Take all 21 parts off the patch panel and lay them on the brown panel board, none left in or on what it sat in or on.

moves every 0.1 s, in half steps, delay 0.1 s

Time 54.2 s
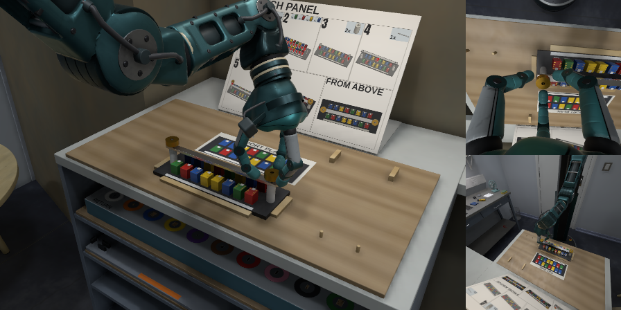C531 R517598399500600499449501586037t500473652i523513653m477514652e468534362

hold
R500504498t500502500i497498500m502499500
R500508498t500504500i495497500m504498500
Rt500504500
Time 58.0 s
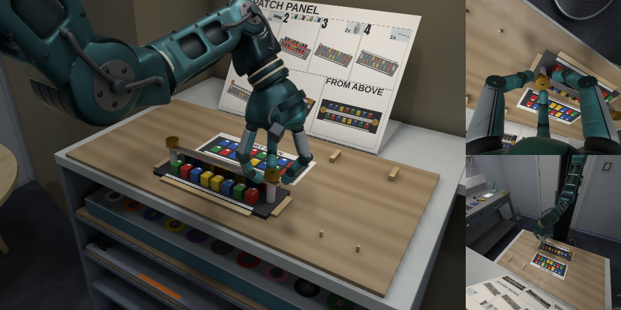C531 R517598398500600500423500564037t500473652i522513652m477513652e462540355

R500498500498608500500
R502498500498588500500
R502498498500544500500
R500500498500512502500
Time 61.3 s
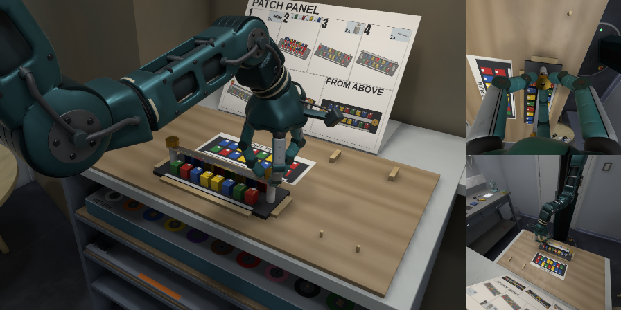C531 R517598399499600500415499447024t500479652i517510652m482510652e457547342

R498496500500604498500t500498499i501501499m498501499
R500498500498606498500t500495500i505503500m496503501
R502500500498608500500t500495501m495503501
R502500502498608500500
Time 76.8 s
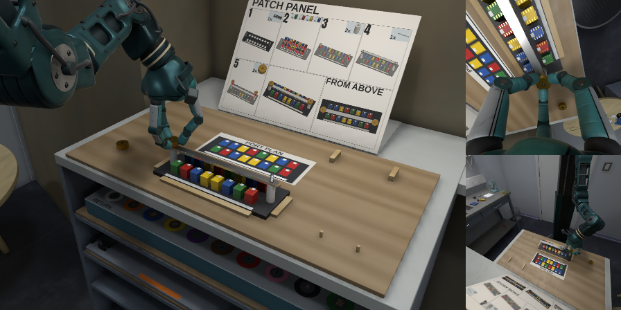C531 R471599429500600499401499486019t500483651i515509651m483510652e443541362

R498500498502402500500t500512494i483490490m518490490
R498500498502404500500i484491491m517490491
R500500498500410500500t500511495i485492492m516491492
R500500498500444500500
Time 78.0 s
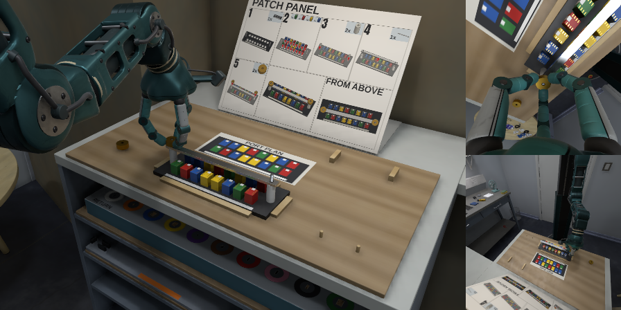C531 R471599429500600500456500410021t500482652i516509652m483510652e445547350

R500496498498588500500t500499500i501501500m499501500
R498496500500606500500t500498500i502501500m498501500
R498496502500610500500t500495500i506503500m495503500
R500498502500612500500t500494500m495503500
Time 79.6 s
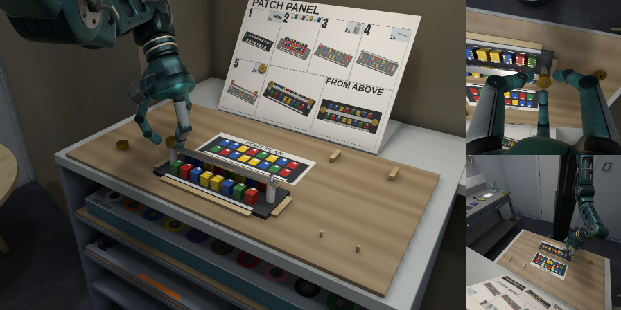C531 R471598429500600500443500582037t500473652i523513652m477513652e448527380

Rt500505500i497498500m504498500
Rt500504500i497498500m504498500
R500500498500492500500i497498500m504498500
R500500500500454500500t500501500i500500501m501500500
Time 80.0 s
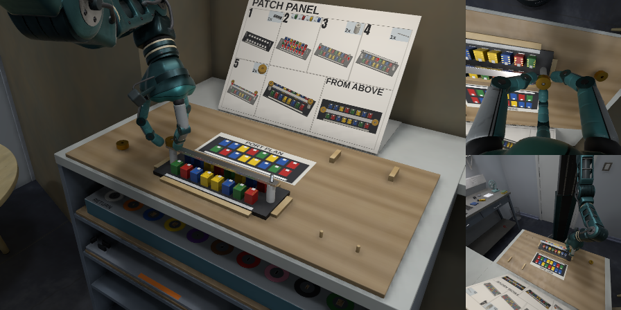C531 R471599429500600500443500582027t500479652i520511652m481511652e448526381

R498500500500412500500t500507497i492495496m509495495
R498500498500392500500t500511495i486492493m515492492
R500500498502388500500t500513493i485491491m516491491
R500498498502388498500t500514494i485491492m516490491
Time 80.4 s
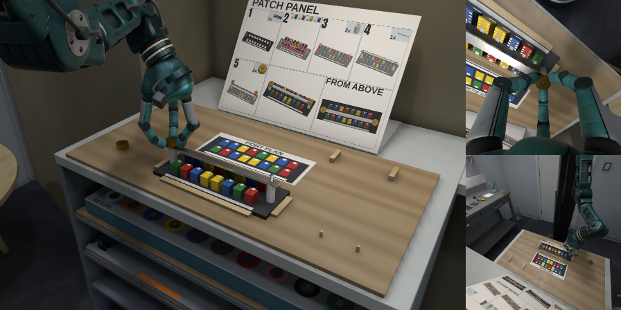C531 R471599429499600500409499541021t500481652i517510651m484509651e444535372

R500498498502388498500t500515493i484491491m518490490
R500498500502388500500t500517492i482489489m521488488
R500498498500388500500t500516492m520488488
R498498498502390500500i483490490m519489489
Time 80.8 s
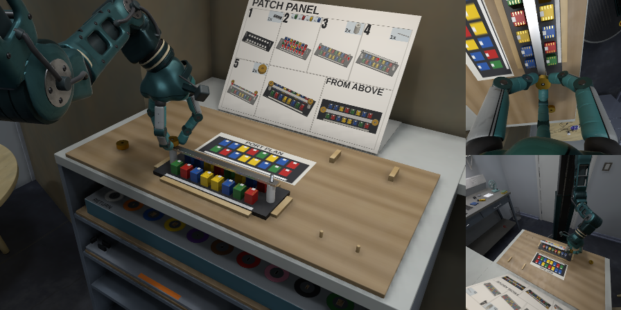C531 R471599429500600500408500460020t500482652i516509651m484509651e443544358

R500498500502398500500t500515492i484491490m518489489
R500498500502434502500
R500498500502474502500t500514493i485491491m517489490
hold
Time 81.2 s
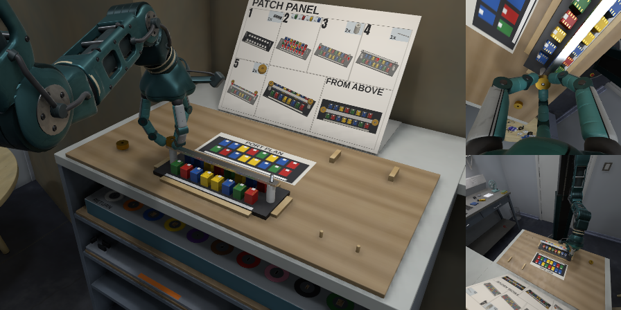C531 R471599429501600500455500411020t500482652i516509651m484509651e445547350

hold
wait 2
R498498498
R498496498
hold
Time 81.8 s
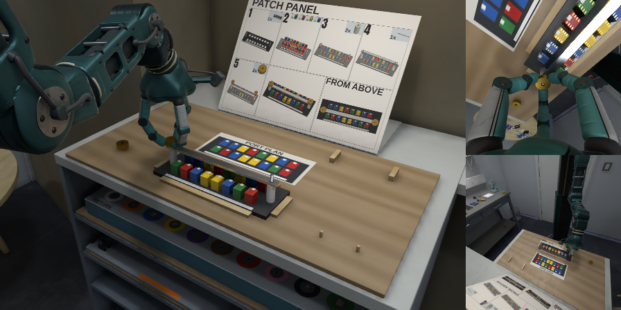C531 R471599429500600501456501410020t500482652i516509651m484509651e445547350

Rt500515492i485491491m517489489
Ri485491491m517489489
Ri485491491m517489489
Rt500509496i491495496m510493495
R500494498500504500500t500501500i499499500m501499500
R500492498500526500500t500499500i501500500m499500500
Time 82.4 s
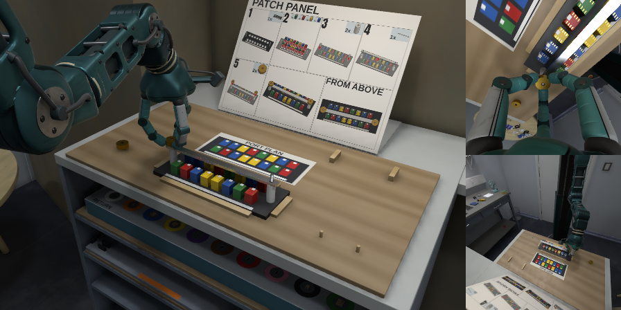C531 R471599429500600500456500410021t500481652i516509651m484509651e445547350

R498494498498566500500t500499500i501501500m499501500
R498494498498598500500t500499499i502501499m499501499
R500496500500610500500t500499499m498501499
R500500500500610500500t500496499i504502500m495503500
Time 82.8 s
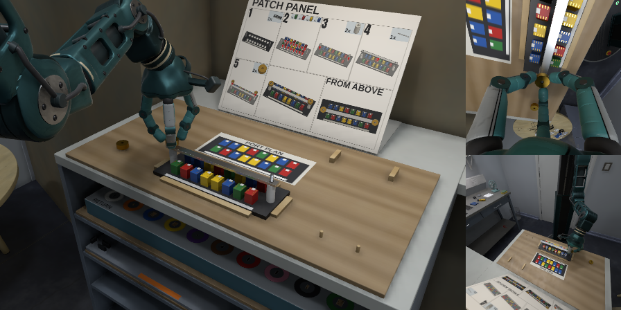C531 R471598429499600500416500445026t500477652i518510651m482510652e443545354

R500500500500610500500t500495500i504503501
R500500502500610500500i504502501m496502501
R498500502498610500500
R500500502498610500500i502501501
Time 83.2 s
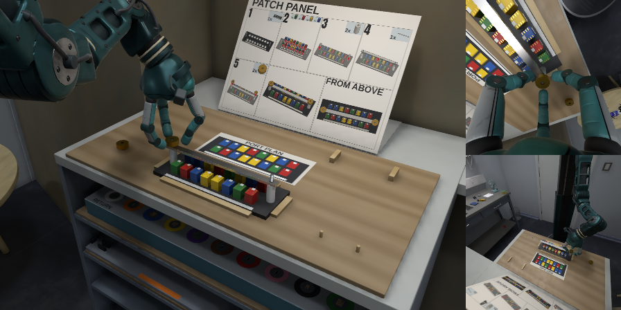C531 R471598429500600501403499524036t500473652i522513652m477513652e443539366

R500498502498610500500
R500498500498590500500
R502498498498546500500
hold
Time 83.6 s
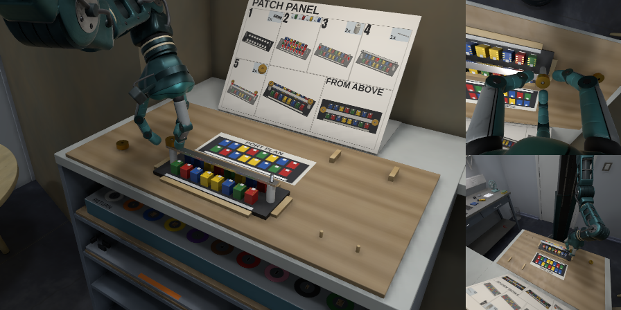C531 R471598429500600500442500581037t500473652i523513652m477513652e447528379

hold
hold
R500500502500500500500
Rt500501500i498499500m501499500
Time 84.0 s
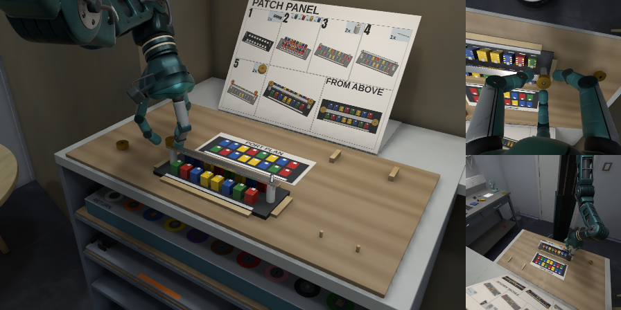C531 R471598429500600500443500582037t500473652i523514652m477513652e448527380

R500504502t500504500i496497500m504498500
R498508502
R498506502t500504500i496497500m504498500
Rt500504500i496498500m504498500
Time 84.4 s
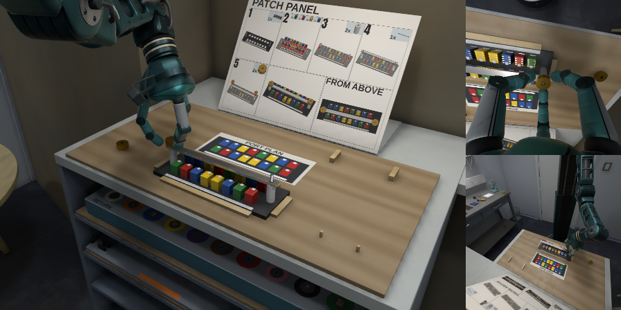C531 R471599429500600500443500582030t500476652i520511653m480511652e448526381

Rt500504500
R500500500502496500500t500503499i496497498m504498498
R500502500502458502500t500509496i488493494m512493494
R500502500500414500500t500512494i484491491m516491491
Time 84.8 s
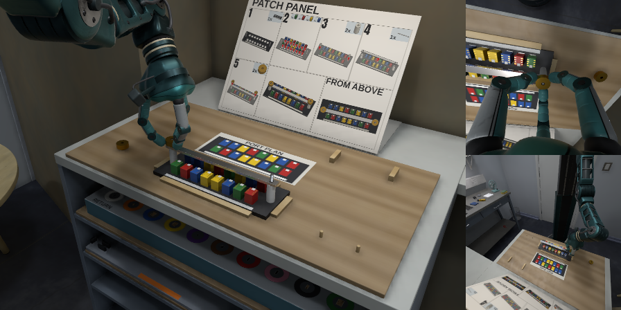C531 R471599430500600501439500579023t500479652i517510652m483510652e448526381

R500500500500394498500t500513494i483490490m516491491
R500500500500390498500t500514493i481489488m518490489
R500498498500388500500t500516492i478487486m521488487
R500498498502388500500t500518490i476486483m523487485
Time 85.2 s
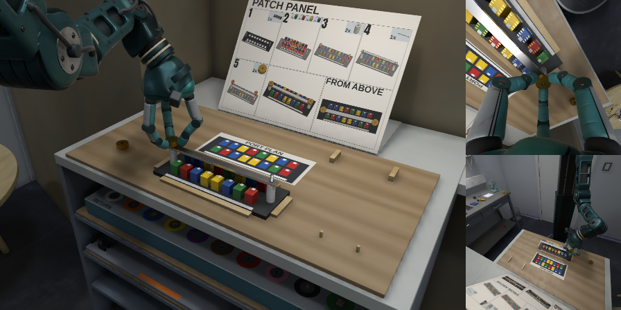C531 R471599430500600500401500513020t500481651i516509651m485509651e444537369

R500500498502388500500t500519490i475485483
R500498498502390500500
R500498498502390500500t500519490i474485482m524486484
R500498500502394500500
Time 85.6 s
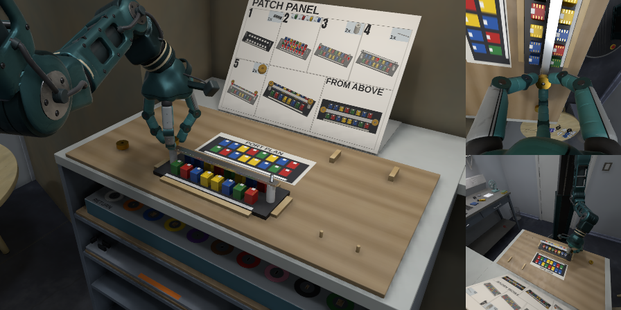C531 R471599429500600500423500436020t500481651i515509651m485509651e443545355

R500498500502430500500
R502498500502472500500
hold
R500498500
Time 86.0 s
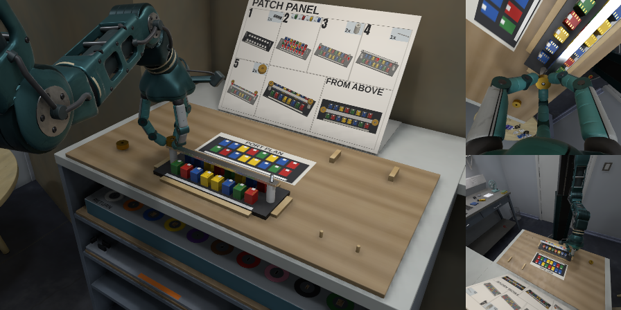C531 R471599430500600501457501410020t500481651i515509651m485509651e445547350

Rt500516492i478487486m521488487
R500496500500502500500t500507497i490494495m509495496
R500496500500508500500t500499500i500500501m499500500
R500494498498542500500t500499500i501500500
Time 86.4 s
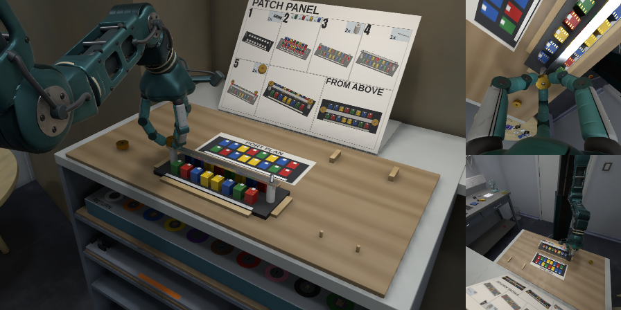C531 R471599430500600500455500411021t500481651i516509652m484509651e445547350

R500494498498582502500t500499499i501501499m499501499
R498496500500604500500t500499499i502501499m499501499
R498498500500610500500t500497500i503502500m497502500
R500500500500610500500
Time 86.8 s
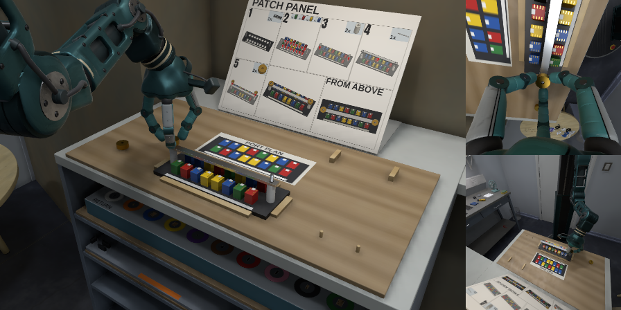C531 R471598429499600500412500452026t500478651i518510651m482510651e443545355

R500500500498610500500t500498500i502501500
R500500502498612500500t500499500i503502500m498501500
R500500502498612500500t500498501m497502501
R500500500498610500500t500498501
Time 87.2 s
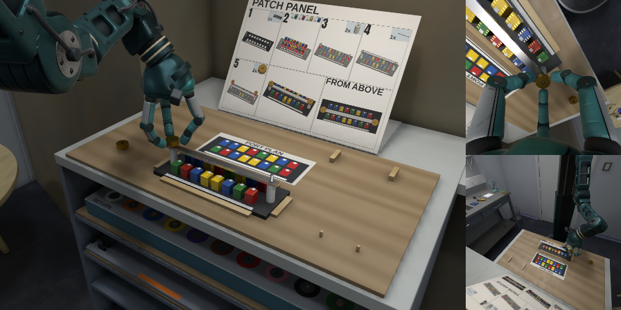C531 R471598430500600501405499532032t500476651i521512652m479512651e444538368

R500500500498606500500t500498501i502501501
R500498500498574500500
hold
R500500498500506500500t500499500
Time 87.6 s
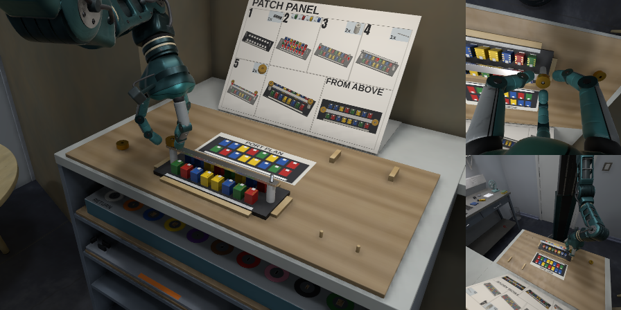C531 R471598430500600500443500582037t500474652i523513652m477513652e448527380

R500500498500500500500m499501500
hold
hold
R500500502
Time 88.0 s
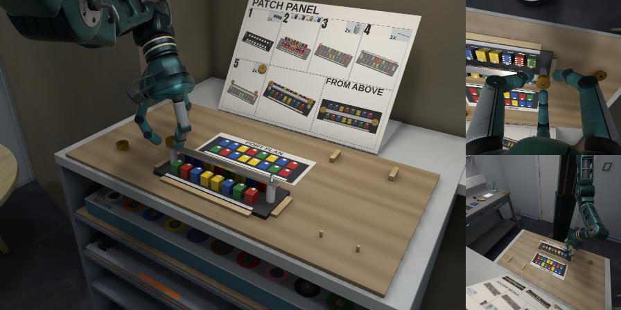C531 R471598429500600500443500582038t500473652i523514653m476514652e448526381

R501502504
hold
hold
hold
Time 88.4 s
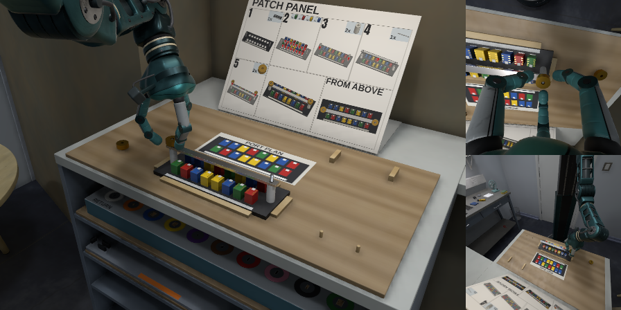C531 R471598430500600500443500582038t500473652i523514653m476514652e448526381

R500502498t500504500i496498500m503498500
R502504498m504498500
Rt500504500i495497500
Rt500504500i495497500m504498500
Rt500504500m504498500
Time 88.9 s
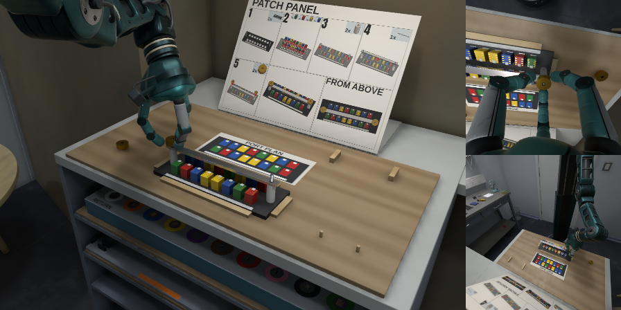C531 R471599429500600500443500582029t500477652i519511653m480512652e448526381

R500500500500492500500t500499500i499499499m501500500
R500500500500454500500t500505497i491495495m508496496
R498500500500412500500t500512494i482490490m516491491
R500500498500392500500t500519490i474485483m523487485
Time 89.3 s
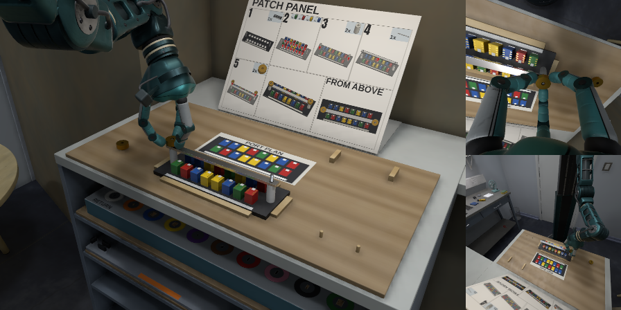C531 R471599430500600500426500567022t500480651i517510652m484509651e447528379

R502498498502390500500t500525486i468481475m529483478
R502498498502388500500i469482476
R500498498502388498500t500523487i470483477m528484479
R500498500502388498500t500522487i471483478m528484480
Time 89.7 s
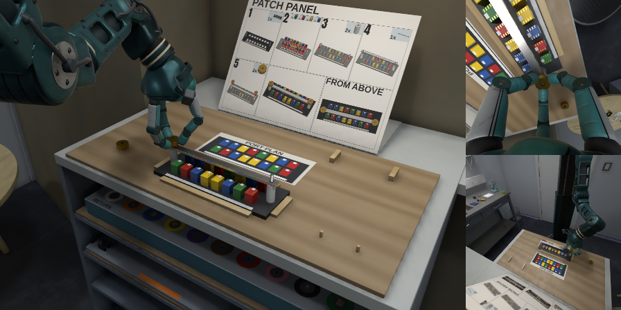C531 R471599429499600500400499490019t500482651i515509651m484509650e443540365

R500498500500388500500t500522488i471484479
R500498498500390500500t500521488i472484479m527484481
R500498498502398500500
R500498500504434499500i472484480m526485482
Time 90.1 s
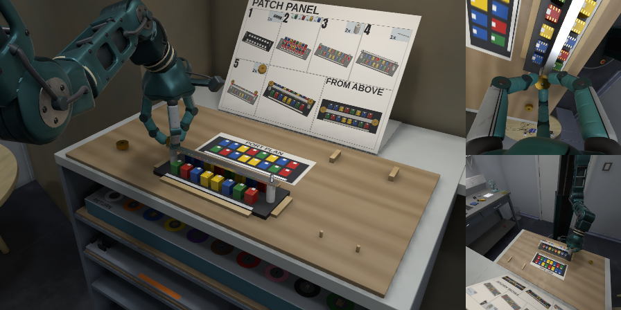C531 R471599429500600499439499421019t500482651i515509651m485509650e444546353

R500498500502474500500
Rt500519490i474485482m524486484
Rt500514493i481489488m518489489
hold
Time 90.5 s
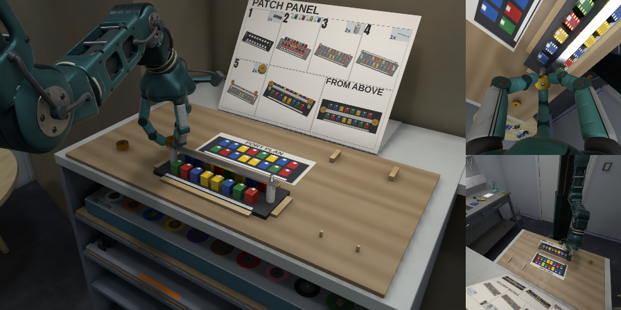C531 R471599429500600500457500410019t500482651i515509651m484509650e445547350

Ri480489488
R500498500500502500500t500508497i488493494m510494495
R500496500500504500500t500501500i499499500m501499500
R500496500500526500500t500499500i501500500m499500500
R500496500500566500500t500499499i501501499
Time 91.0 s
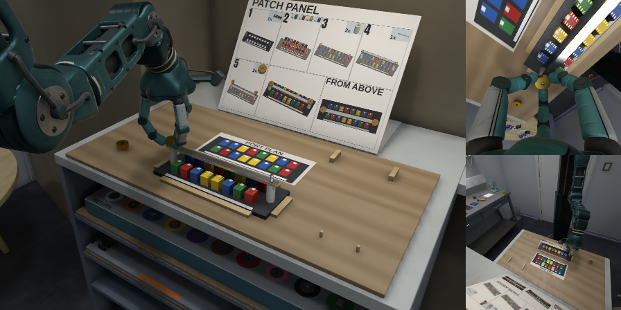C531 R471599429500600500453500412022t500480652i516510652m483510651e445547350

R500496500498598500500t500499499i501501499m499501499
R498496500500608500500t500498499i502501499m499501499
R500498500500610500500t500497499i503502500m498501499
R500500500500612500500t500497500
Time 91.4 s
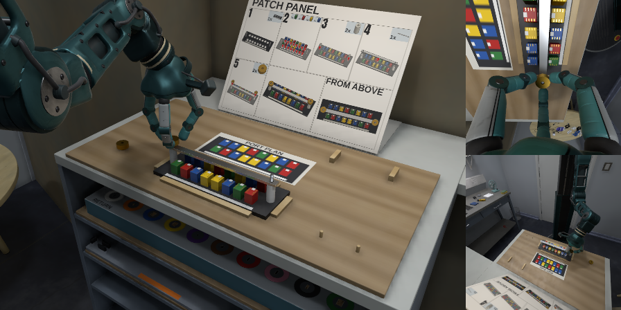C531 R471598429500600501407500463027t500478651i518510651m481511651e443544356

R500500502498612500500t500498501i504502501m497502501
R498500502498610500500t500498502
R498500502498610500500i503502501m497501502
R500500500500610500500t500498501m498501501
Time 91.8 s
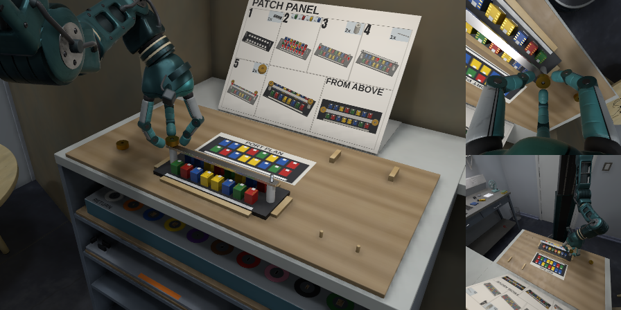C531 R471598429500600501410500544034t500474652i522513652m479512651e444536370

R502498498500590500500
R502498498498546500500
R502498500498512502500
hold
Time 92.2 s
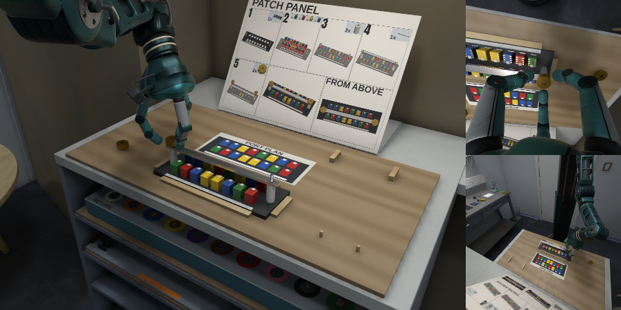C531 R471598429500600500443500582037t500473652i523513652m477513652e448527380

R498500500500500500500
hold
hold
R500504502t500505500i496498500m504498500
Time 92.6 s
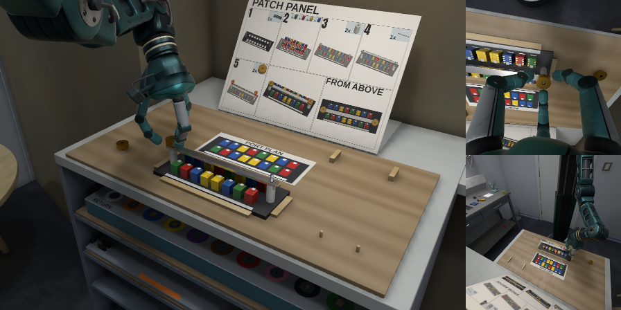C531 R471598429500600500443500582037t500473652i523513652m477513652e448526381

R500506502
R500504502t500505500i496498500m504498500
Rt500504500i496498500m504498500
Rt500504498i496497498m504497498
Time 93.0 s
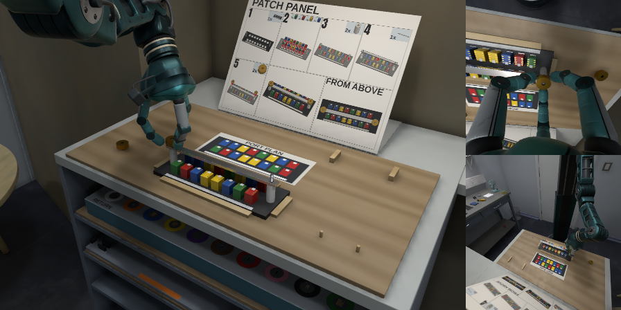C531 R471599430500600500443500582028t500478652i519511652m481511652e448526381

R500500500500492500500t500513494i484491491m516491491
R500502500500454500500t500516492i481489489m519489489
R498500500502412500500t500518491i478487487m522487487
R498498498502392500500t500521489i474485483m525486484
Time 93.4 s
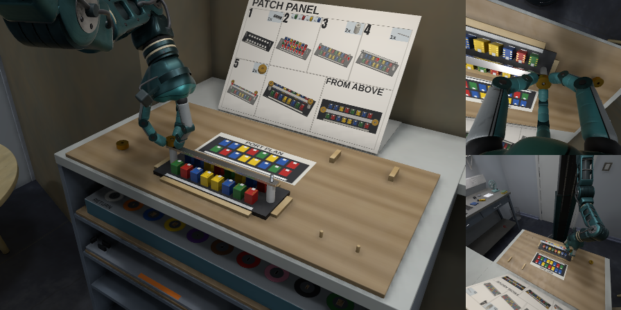C531 R471599430500600500426500567020t500482651i516509651m485509650e447528379

R498498498500388500500t500522488i472484481m526485482
R498500498500388498500i473484481
R498500498502386500500t500520489i474485482m525486483
R500498498502386500500i475485483m524487484
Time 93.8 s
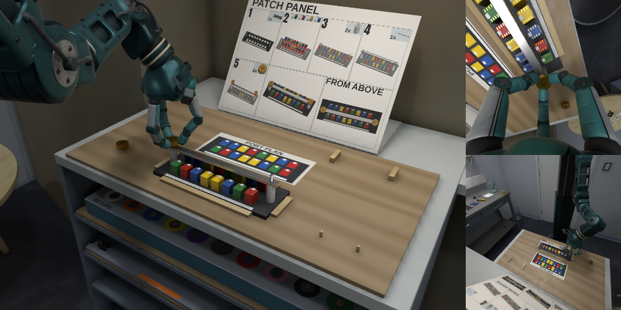C531 R471599430500600500400500491019t500482651i516509651m485509650e443539365

R500498498502388500500t500519490i476486484m523487485
R500500498502390500500
R500500498502398500500t500518491i476486485m522487486
R502498500502432500500
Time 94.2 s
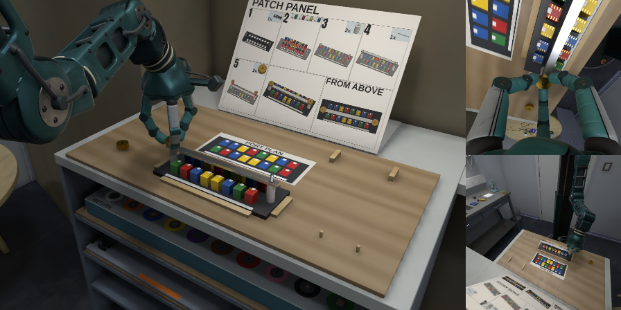C531 R471599430500600499439500421019t500482651i516509651m485509651e444546353

Rm522488486
Ri477486485m522488486
Rt500517491i477487486m521488487
Rt500514493i482489489m517491490
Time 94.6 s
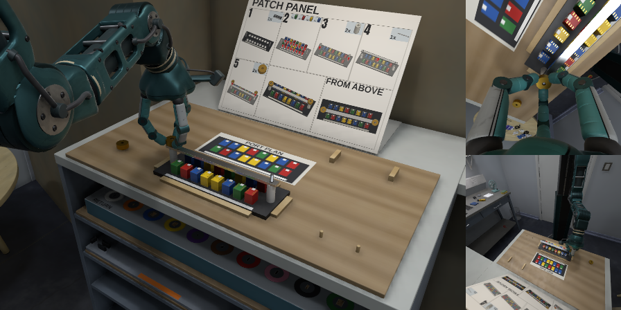C531 R471599430500600500456500410019t500482651i516509651m485509651e445546351

Rt500505498i493496497m507496497
R500496498500508500500t500499500i501500500m499500500
R500496498500546500500t500499500
R500496498500586502500t500499500i501501500m499501500
R500496500500606502500t500499499i502501499m499501499
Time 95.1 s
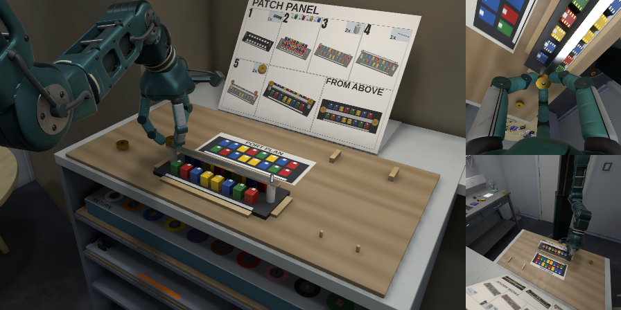C531 R471598429500600500444500417024t500480652i518510652m483510652e444546351

R498496502500610500500t500496500i504502500m496502500
R498498502498610498500t500494500i504503501m495503500
R500500502498612500500t500495501i504502501m495503501
R500500502498612500500m497502501
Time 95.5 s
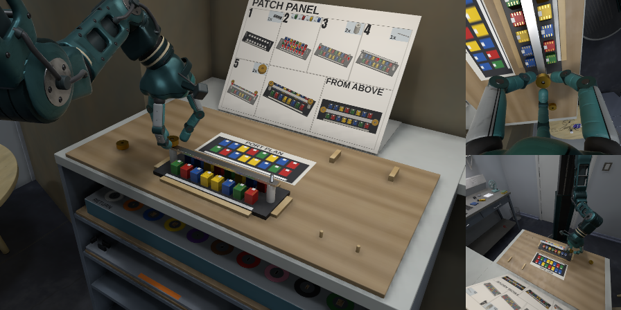C531 R471598429500600501401500483031t500476652i521512651m479512651e443542361

R500500500498610500500
R498498500500610500500t500499500
R500498500500604500500
R502498500498568500500
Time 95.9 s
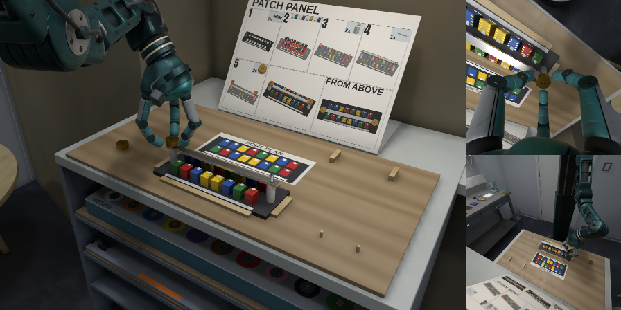C531 R471598430500600501421499561037t500473652i523513652m476514652e446532375

R502498500498526500500
hold
hold
hold
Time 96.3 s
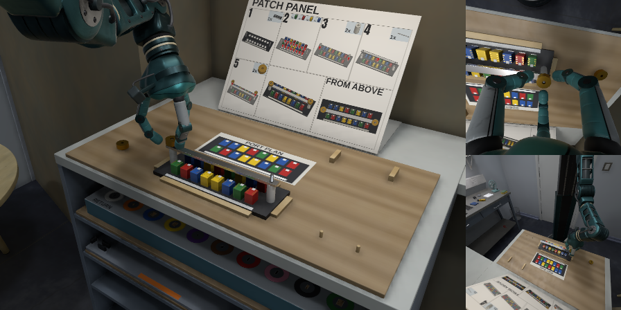C531 R471598429500600500443500582038t500473652i523513652m476514652e448526381

hold
R500506500t500504500i497498500m504498500
R500508500
R498506500t500504500i497498500m504498500
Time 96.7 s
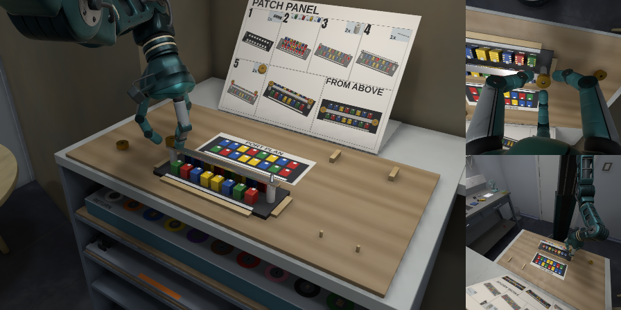C531 R471598429500600500443500582036t500473652i522513652m477513652e448526381

Rt500504500i497498500m504498500
Rt500504500i497498500m504498500
R500500500500494500500t500500501i500500501m501500500
R500500500500454502500t500507497i490494496m510494495
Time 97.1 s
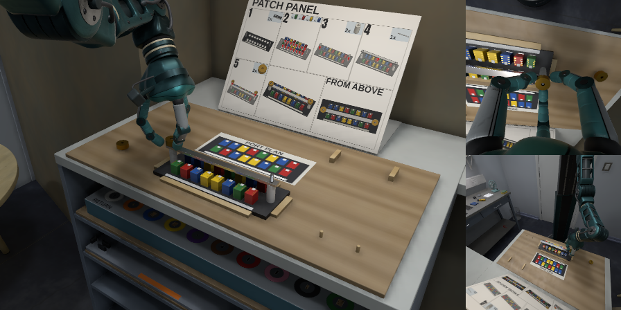C531 R471599429500600500443500582026t500479652i519511652m482511652e448526381

R500500500500412502500t500514493i483490490m518490490
R500500498502392500500t500513494i485491492m515491492
R500500498502388498500t500514494i485491492m516491492
R500498498502388498500t500516493i482490490m518489490
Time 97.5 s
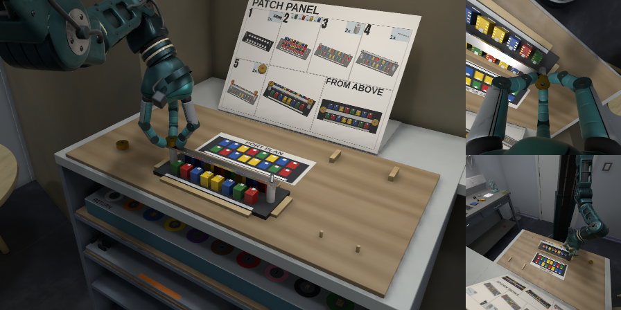C531 R471599430499600500409499541021t500480652i516509651m485509651e445535372

R500500500500388498500t500517492i480489488m520488488
R500500500500388500500t500519490i479488487m522487486
R500500500502390500500t500517491i480489488m520488487
R500500500502390500500t500516492i482489489m519489489
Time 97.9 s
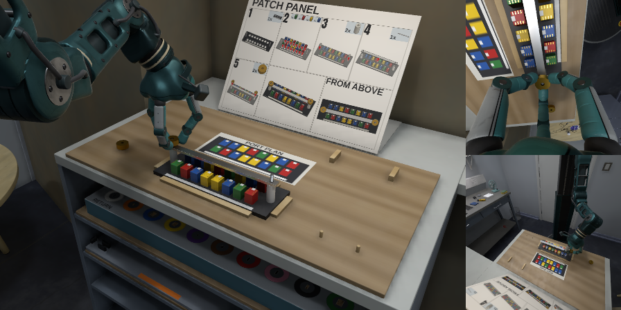C531 R471599429499600499408499460020t500481652i516509651m485509651e443543358

R500498500502398500500t500515493i483490490m518489490
R502498500502434500500m517489490
R500500502502474500500
hold
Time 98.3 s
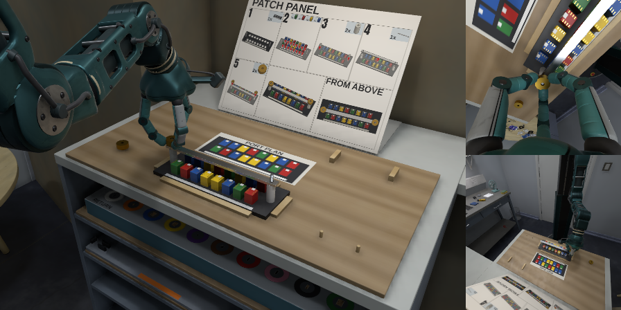C531 R471599429500600500454500411020t500481652i516509651m485509651e445547350

Ri484490491m517489490
Rt500512495i487492493m514491492
R500498500500504500500t500505498i495497497m505497497
R500496500500510500500t500499500i501500500m499500500
